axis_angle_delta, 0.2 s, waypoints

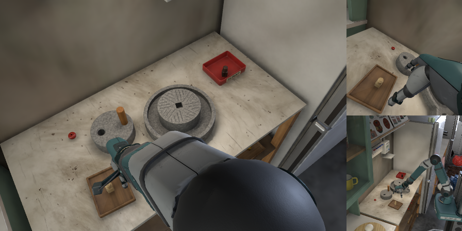R 545 -95 105, 8 15 -99, 90 -44 1, 65, tips 15 -8 124, 15 101 125, 7 43 74. Base. Camera 214 19 789, 39 -40 -83, -76 -64 -5

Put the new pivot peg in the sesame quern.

position: 0.4 3.7 -1.9; rotation: 0.31 -0.03 0.95 3.2; gripper: 6.4; thumb: 0.0 0.0 0.0; middle: 0.0 0.0 0.0
